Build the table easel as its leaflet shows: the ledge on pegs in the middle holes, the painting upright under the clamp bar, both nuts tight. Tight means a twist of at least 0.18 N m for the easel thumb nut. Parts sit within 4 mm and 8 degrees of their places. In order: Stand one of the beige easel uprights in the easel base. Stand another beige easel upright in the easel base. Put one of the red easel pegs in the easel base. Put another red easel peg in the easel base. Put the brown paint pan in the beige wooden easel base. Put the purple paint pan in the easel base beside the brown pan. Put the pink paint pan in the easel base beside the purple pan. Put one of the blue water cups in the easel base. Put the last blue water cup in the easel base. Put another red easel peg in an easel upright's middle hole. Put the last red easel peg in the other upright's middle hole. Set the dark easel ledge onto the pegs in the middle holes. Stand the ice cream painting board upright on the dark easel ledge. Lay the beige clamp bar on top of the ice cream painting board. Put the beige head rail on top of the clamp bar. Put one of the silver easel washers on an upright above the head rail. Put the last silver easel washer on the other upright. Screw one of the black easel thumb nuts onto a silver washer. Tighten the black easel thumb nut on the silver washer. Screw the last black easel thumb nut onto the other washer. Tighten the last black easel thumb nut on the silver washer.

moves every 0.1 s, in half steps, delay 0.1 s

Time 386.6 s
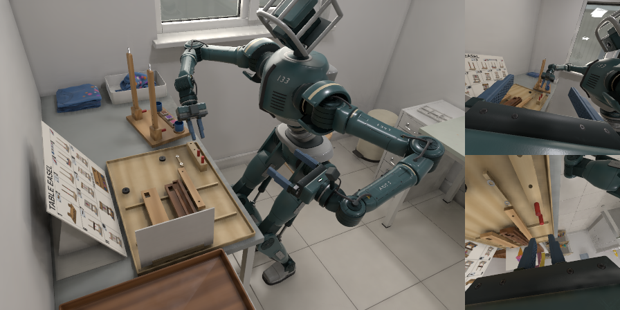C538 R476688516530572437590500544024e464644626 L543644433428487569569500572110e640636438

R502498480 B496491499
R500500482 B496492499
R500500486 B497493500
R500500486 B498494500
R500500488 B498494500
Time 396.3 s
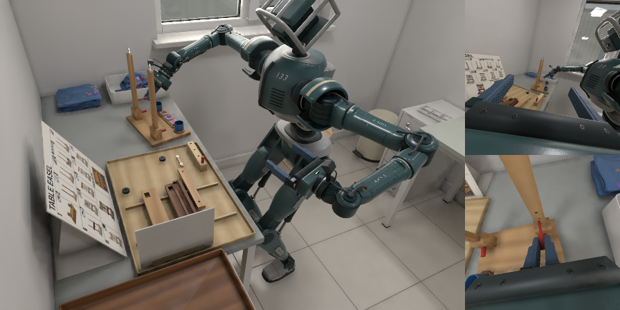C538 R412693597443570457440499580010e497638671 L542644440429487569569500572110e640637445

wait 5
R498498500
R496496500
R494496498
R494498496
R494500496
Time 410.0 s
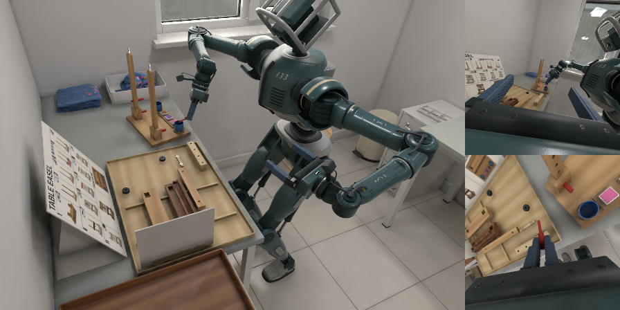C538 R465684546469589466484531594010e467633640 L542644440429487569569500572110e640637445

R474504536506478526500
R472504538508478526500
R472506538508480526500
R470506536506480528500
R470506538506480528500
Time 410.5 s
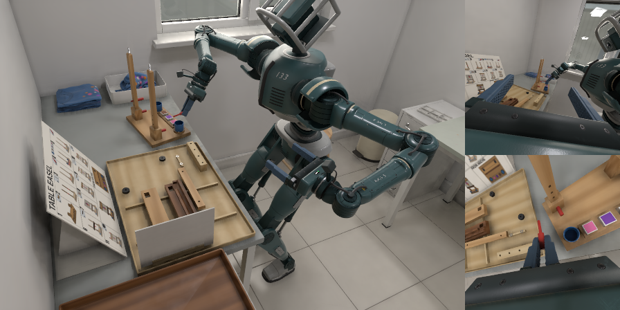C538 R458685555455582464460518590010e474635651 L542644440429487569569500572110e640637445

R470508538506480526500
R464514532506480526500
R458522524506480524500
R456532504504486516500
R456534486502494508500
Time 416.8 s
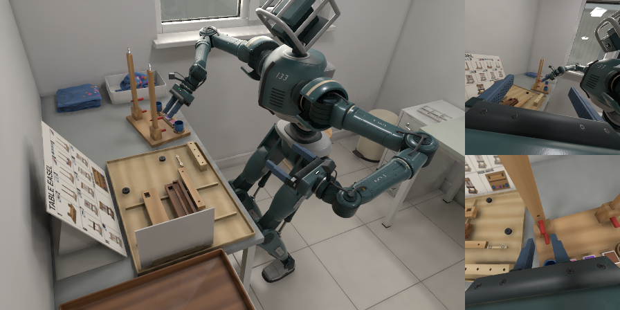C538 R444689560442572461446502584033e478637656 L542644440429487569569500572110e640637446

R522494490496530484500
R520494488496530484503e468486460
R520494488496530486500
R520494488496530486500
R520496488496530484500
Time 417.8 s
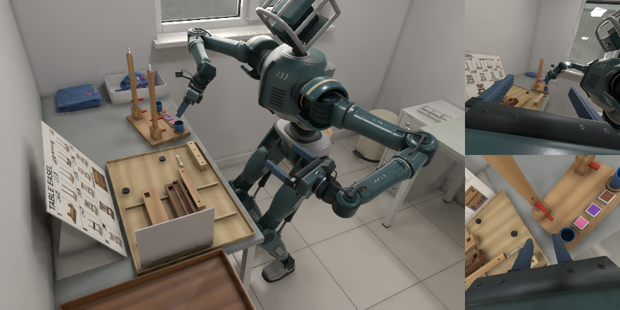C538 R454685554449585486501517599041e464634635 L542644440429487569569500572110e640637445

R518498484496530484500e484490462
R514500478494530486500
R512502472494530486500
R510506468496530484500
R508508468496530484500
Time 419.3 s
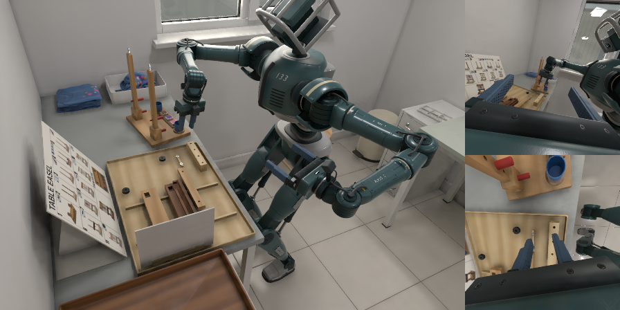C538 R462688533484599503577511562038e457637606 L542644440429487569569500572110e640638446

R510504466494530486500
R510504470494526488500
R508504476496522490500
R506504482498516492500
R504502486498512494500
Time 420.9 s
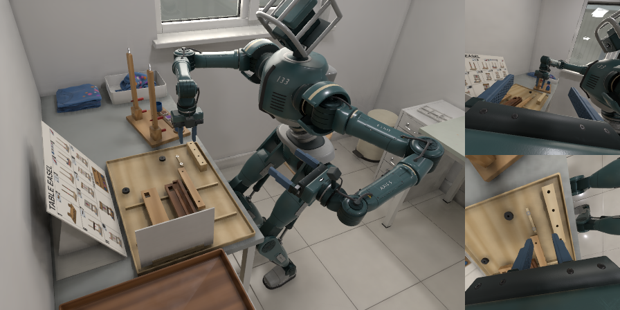C538 R466690511500600501593500538038e456640586 L544644429427487568568500573110e641638436

B518533509
B519536510
B520537510
B520538510
B520537510
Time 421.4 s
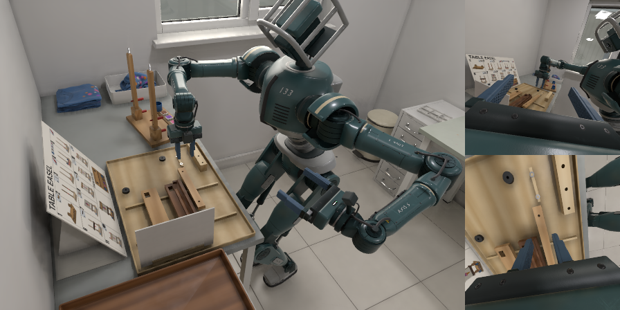C538 R466690489500600501591500540038e455640566 L547644409425487565566500575110e644638422

B519536509
B518534509
B517532508
B515528507
B513524506
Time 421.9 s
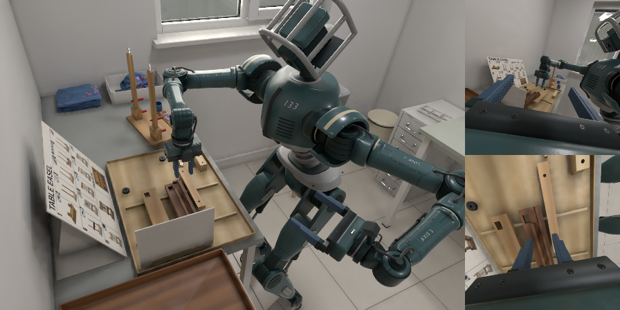C538 R468690463500600501590500544038e454640537 L551644386423487563563500577110e648638400

B510519505
B507514504
B504508502
hold
hold
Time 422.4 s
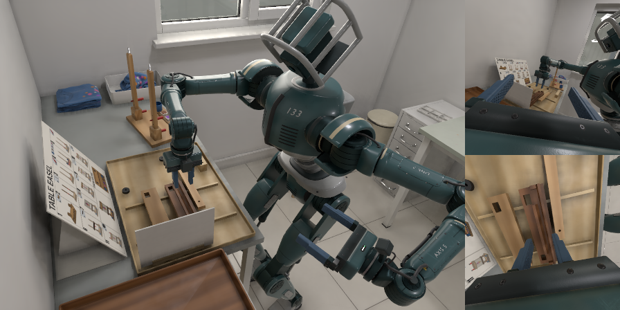C538 R469690455500600501590500545038e454640528 L553644379423487562562500578110e649638394

hold
hold
hold
R500510500
R498520502
R498530502
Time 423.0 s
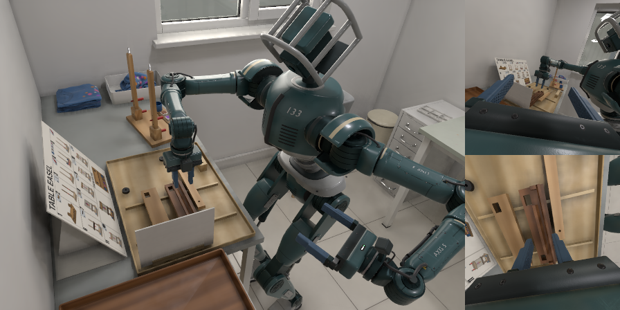C538 R469691455500600501590500545038e454641529 L553644379423487562562500578110e649638394

R500538502
R502542504
R500542504500502500500
R500542502
R500542500
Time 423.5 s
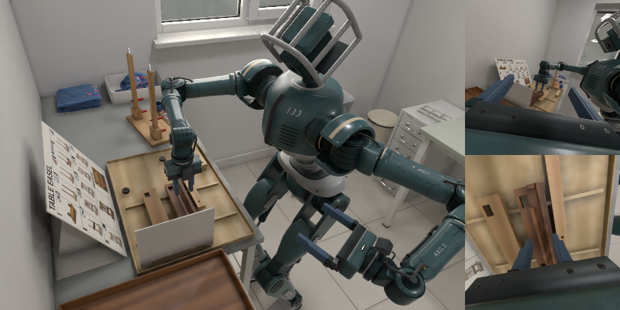C538 R468702456500600501590500544038e454647530 L553644379423487562562500578110e649638394

R502536500
R502528500
R500522500
R500516500
R500508500
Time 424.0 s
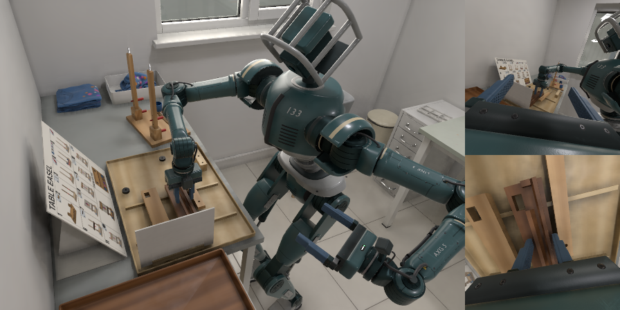C538 R469710456500600501590500544038e454650529 L553644379422487562562500578110e649638394

hold
hold
R500500500500500500462
hold
hold
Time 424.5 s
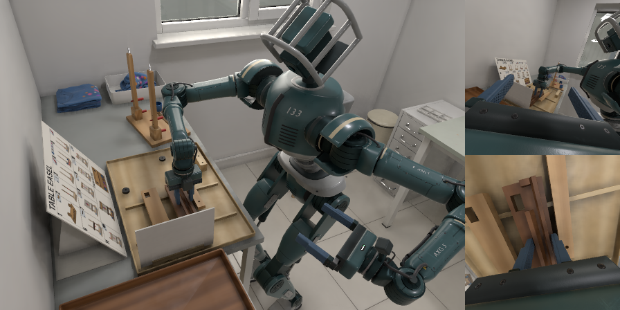C538 R469710456500600501590500544029e454650530 L553644379423487562562500578110e649638394

hold
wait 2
R500496500 L500496500
R500484500e500484502 L500484500e500484500
R500468500e500466502 L500468500e500468500
R500452500e500452502 L500456500e500454500
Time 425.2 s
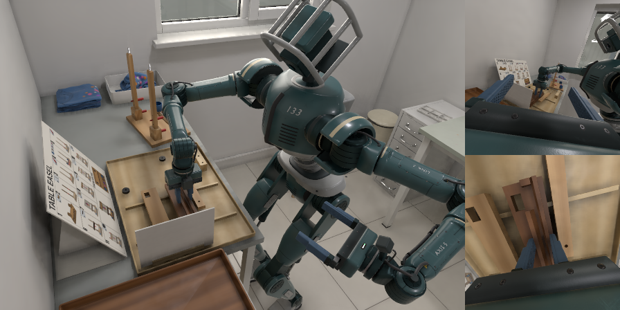C538 R469708456500600501590500544029e454649530 L553642379423487562562500578110e649637394

R500444500e498448502 L500448500e500450500
R498444500e498452502 L500448500e502456502
R500454500e500458502 L500454500e502462502
R500458500e500458500 L500458500e500460500
R500458500e500458500 L500460500e500458500
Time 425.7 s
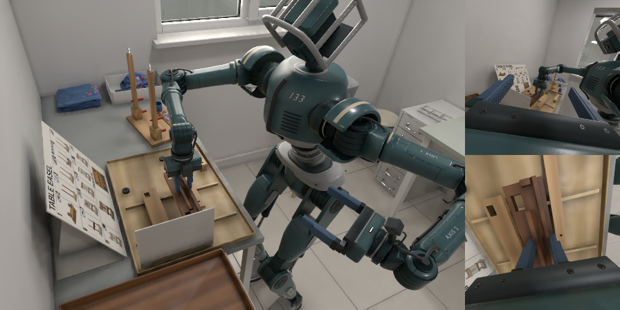C538 R469694456500600501590500544029e454635530 L553628379422487562562500578110e649623394

R500458500e500458500 L500460500e500458500
R502460500e500460500 L500460500e500458500
R500466500e500464500 L500468500e500460500
R500482500e500474502 L500482500e500470498
hold
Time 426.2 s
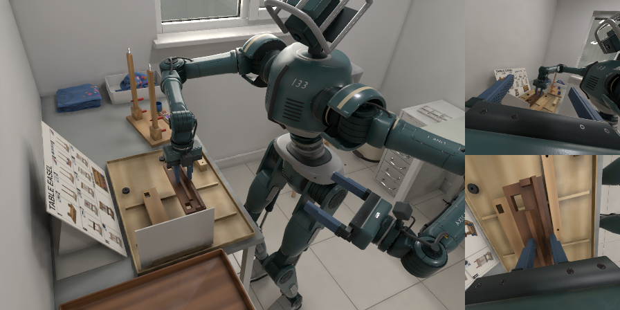C538 R469685456500600501590500544029e454627530 L553619379422487562562500578110e649614394

hold
hold
hold
R500476508
R498456520
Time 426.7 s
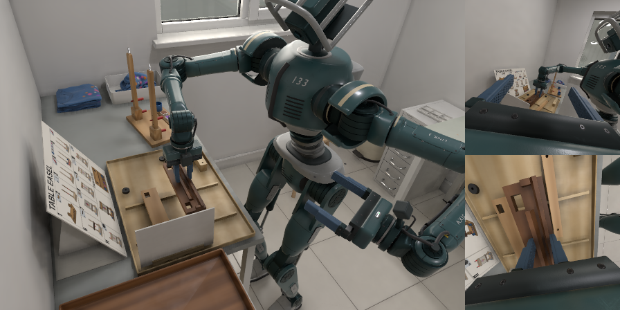C538 R469684456500600501590500544029e454624530 L553619379423487562562500578110e649613394

R496434532
R496420540
R494412542
R492412542
R494414542
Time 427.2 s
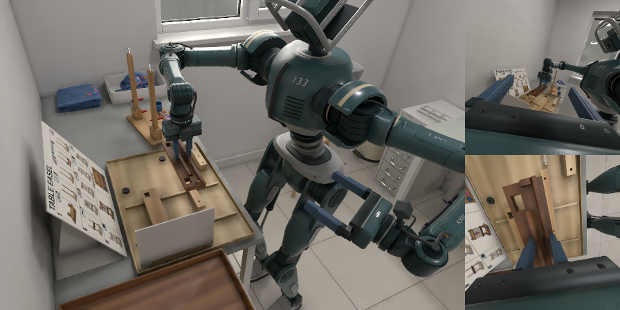C538 R467666465499600501590500544029e453617538 L553619379423487562562500578110e649613394

R496416544
R494420546
R490422550500498498500
R484426556500496498500e510456556
R478430564500496500500e516450564
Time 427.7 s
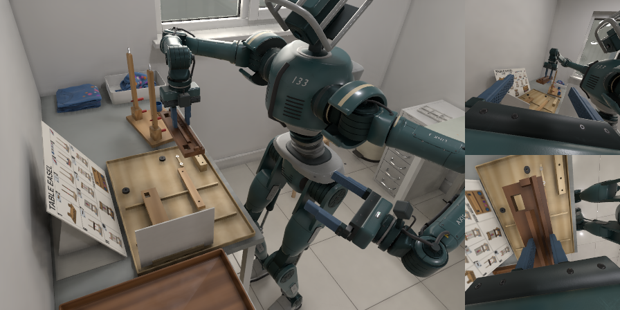C538 R465645477500600501589500545029e453608549 L553619379423487562562500578110e649613394

R474436568500496500500
R474444570500494500500e524466568
R472446572500494500500
R472446574500494500500e530474566
R472452576500494500500e532480562
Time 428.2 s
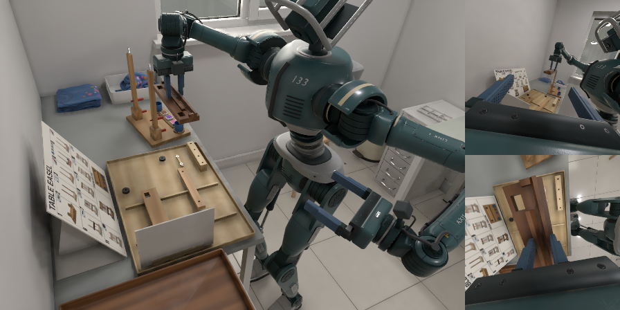C538 R458629496500600500587500549029e458598567 L553619379423487562562500578110e649612394

R470456578502494500500
R464466582502494500500
R460476584500494500500
R456488586
R454496586500498500500e534510550
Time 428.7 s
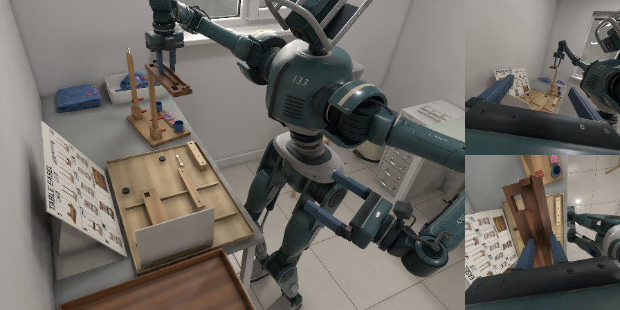C538 R449620517500600500584500554029e466597582 L553619379423487562562500578110e649612394

R454500584502496500500e538502548
R454498584e538498544
R456500584500498500500e536500538
R456500582500496500500e532498532
R454500582e528500526
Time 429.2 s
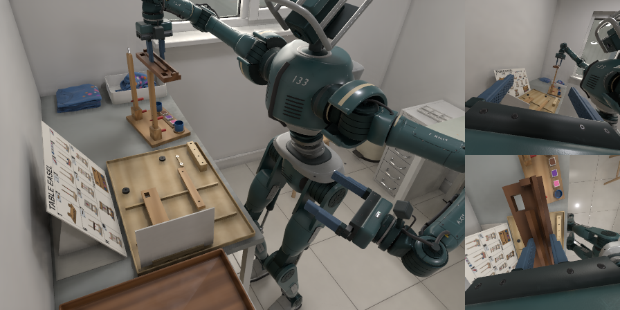C538 R437621539501600500583499556029e476599594 L553619379423487562562500578110e649612394

R454498582500498502500e522498520
R456502582500496502500e520500518
R456504584
R454504584502498500500e510500508
R454504584502498500500
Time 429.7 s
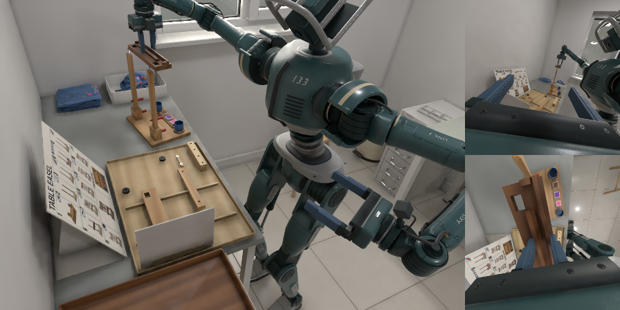C538 R425621561500600500581500559029e481600600 L553619379423487562562500578110e649612394

R458500574502496502500
R466500560
R472496544
R480498530500498500500
R490506516 L502500500
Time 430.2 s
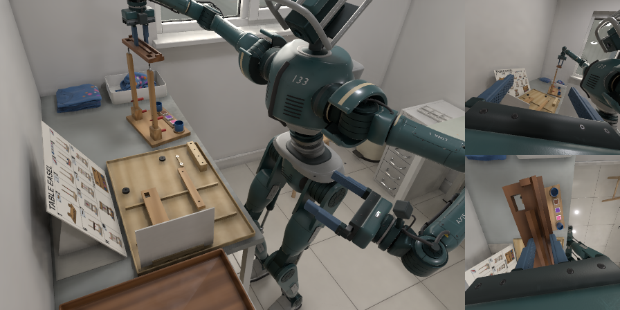C538 R415622578500600500579500561029e481599599 L553619379422487562562500578110e649612394

R498516504
R500520498
R500518498
R500518498
R502518500
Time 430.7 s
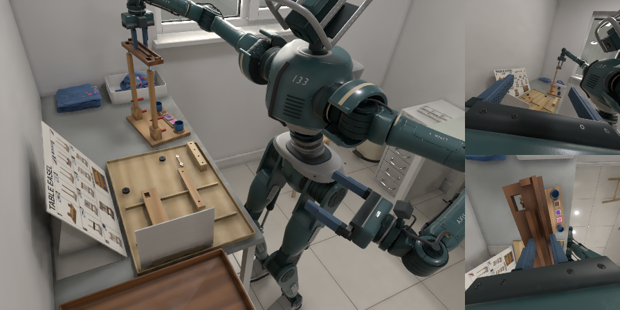C538 R415627578500600501579500561029e482601600 L553619379423487562562500578110e649612394

R500518500 L500500500
R500518500
hold
hold
R500498500
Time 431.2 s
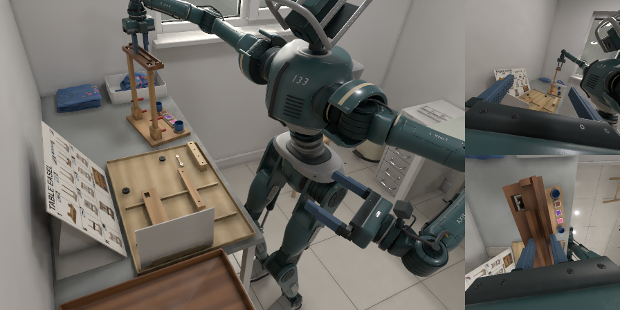C538 R415630578500600501579500561029e482603601 L553619379422487562562500578110e649612394

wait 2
R500500500
R500502500
R502506500
R502506500
R500506500
R500506500
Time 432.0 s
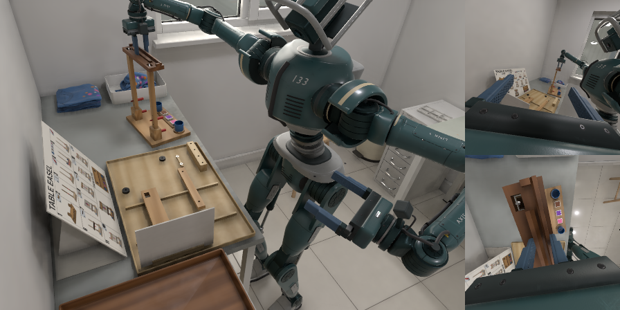C538 R415632579500600501579499561029e483603602 L553619379423487562562500578110e649612394

R500506498
R500506498
R500506500
R502506500
R502504500
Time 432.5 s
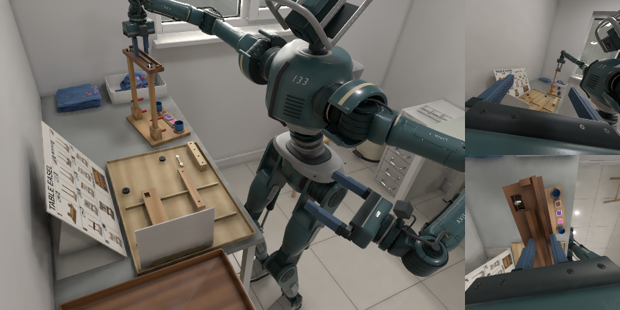C538 R415634578500600501579500561029e483604602 L553619379423487562562500578110e649612394

R500504500
R500506500
R500510500
R500510498
R500510498
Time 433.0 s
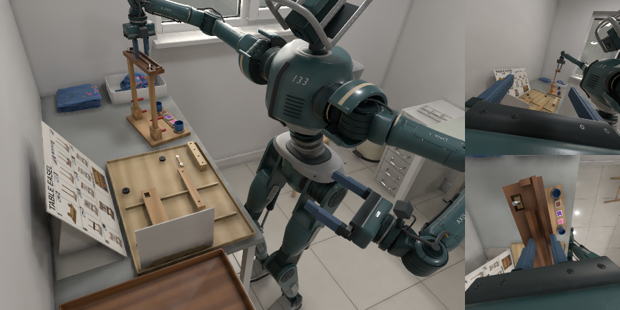C538 R415636578500600501579499561029e483605602 L553619379423487562562500578110e649612394

R500510500
R500510502
R500510502
R500512500
R502512500
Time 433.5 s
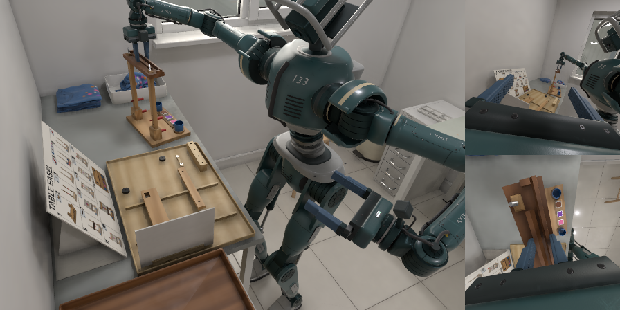C538 R415638578500600501579500561029e484606603 L553619379423487562562500578110e649612394

R502510500
R500510500
R500510498
R500510498
R500510500
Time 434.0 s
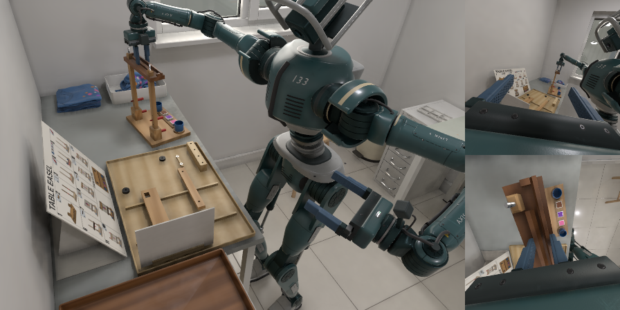C538 R415642578500600501579500561029e484607603 L553619379423487562562500578110e649612394

R500510500
R500512500
R500512500
R502510502
R502510502
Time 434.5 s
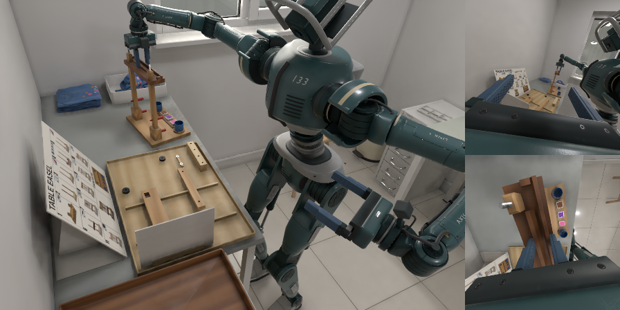C538 R415645578500600501579500561029e485608604 L553619379423487562562500578110e649612394

R500510500
R500510500
R500508500
R502510500
R502510500
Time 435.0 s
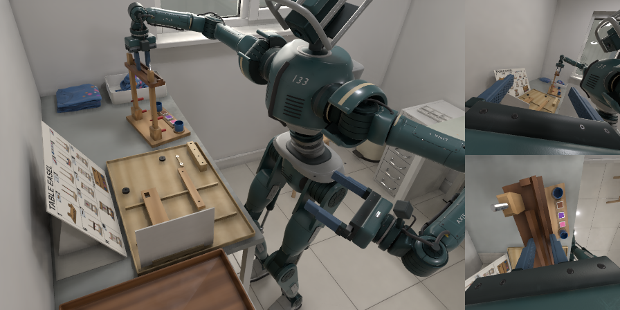C538 R415648579500600501579500561029e485609604 L553619379423487562562500578110e649612394

R500510500
R498510500
R498512500
R500510498
R502510500
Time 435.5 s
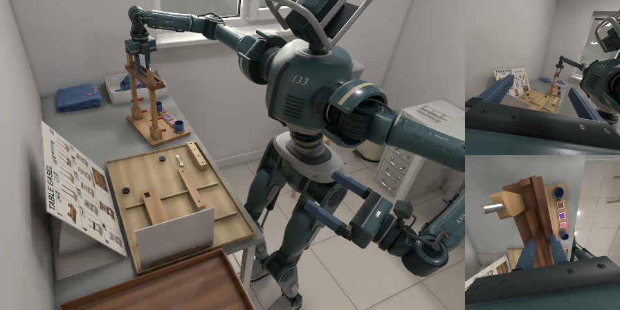C538 R415651579500600501579499561029e485610604 L553619379423487562562500578110e649612394

R500510500
R500510500
R500510500
R502510500
R502510500
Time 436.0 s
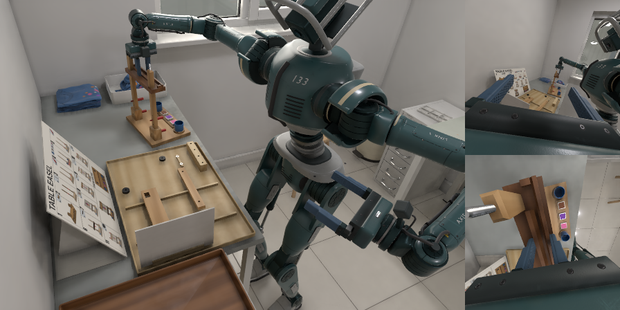C538 R415654579500600501579500561029e486611605 L553619379423487562562500578110e649612394

R500510500
R500508500
R500504500
hold
hold
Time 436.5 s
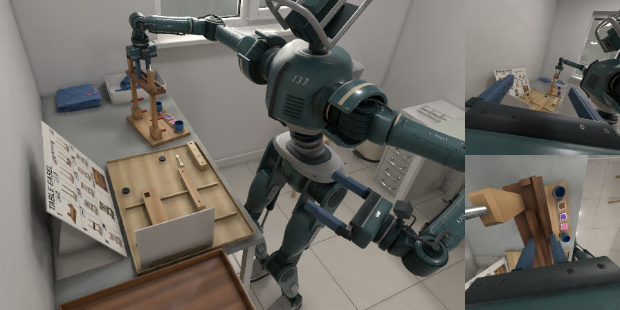C538 R415656579500600501579500561029e486611605 L553619379423487562562500578110e649612394

hold
R500502498
R500508498
R500510500
R500510500
R498510500
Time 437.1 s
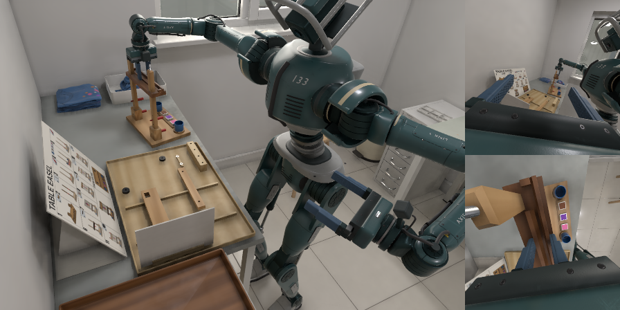C538 R415658579500600501579499561029e486611605 L553619379423487562562500578110e649612394

R498512500
R500510500
R500510500
R500512500
R500512500
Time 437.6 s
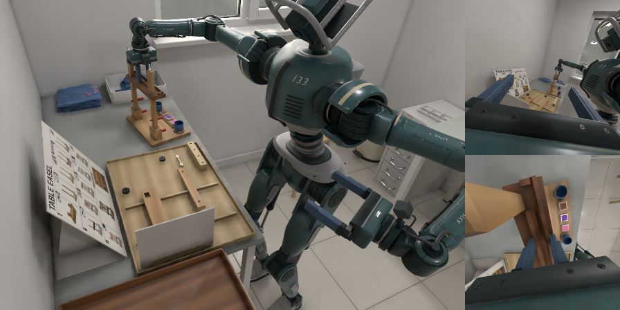C538 R415662579500600501579500561029e486611605 L553619379423487562562500578110e649612394

R502510500
R502510500
R500510500
R500512498
R500512498
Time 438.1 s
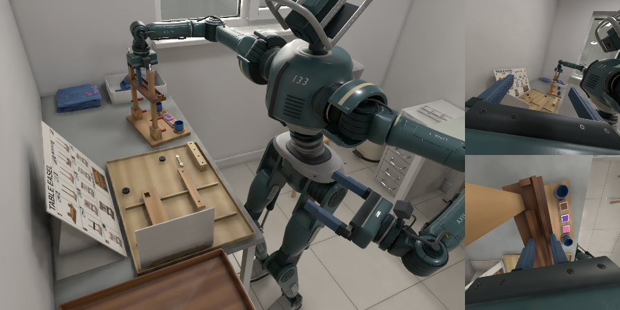C538 R415665578500600501579500561029e486612605 L553619379423487562562500578110e649612394

R502510500
R500508500
R500510500
R500510498
R500510500
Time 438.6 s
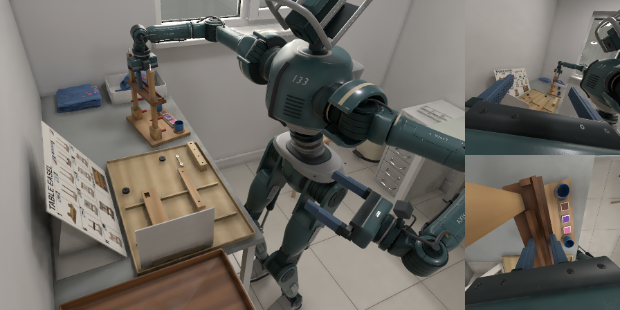C538 R415668578500600501579499561029e486612605 L553619379423487562562500578110e649612394

R500510500
R500510502
R502512500
R502512500
R500512500
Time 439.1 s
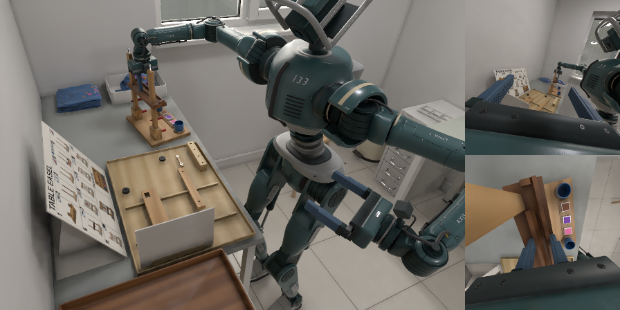C538 R415671578500600501579500561029e486612605 L553619379423487562562500578110e649612394

R500510500
R500510500
R500510500
R500510500
R500510500
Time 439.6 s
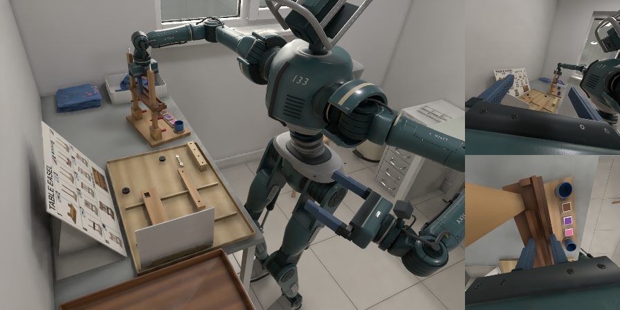C538 R415675579500600501579500561029e486612605 L553619379423487562562500578110e649612394

R500512500
R500512500
R500510500
R500510500
R500510500
